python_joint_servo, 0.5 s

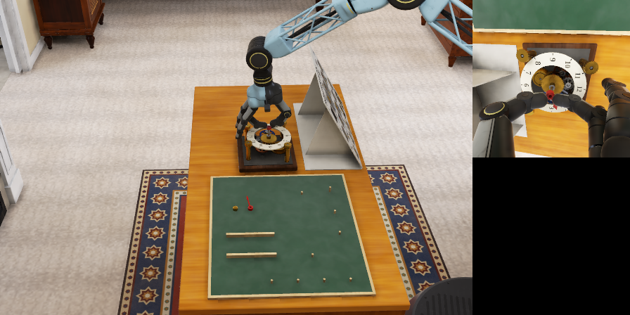R joints 23 59 21 71 -27 60 -8, 838 -180 123, -10 -6 -99, 97 21 -11, 8, tips 0 -18 157, 30 101 173, 0 12 160, -30 100 173. Torso joints 605. Camera 600 1388 1205, 17 -78 -61, -98 -21 -1
arm.servo_j([0.402, 1.027, 0.373, 1.242, -0.465, 1.056, -0.142])
arm.gripper.move(0.008)
arm.move_thumb(0.000, -0.018, 0.157)
arm.move_index(0.030, 0.101, 0.173)
arm.move_middle(0.000, 0.012, 0.160)
arm.move_ring(-0.030, 0.100, 0.173)
torso.move(0.605)

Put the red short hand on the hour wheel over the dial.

arm.servo_j([0.400, 1.038, 0.369, 1.240, -0.467, 1.048, -0.141])
arm.gripper.move(0.000)
arm.move_thumb(0.000, -0.015, 0.156)
arm.move_middle(0.000, 0.008, 0.159)
arm.move_ring(-0.030, 0.100, 0.174)
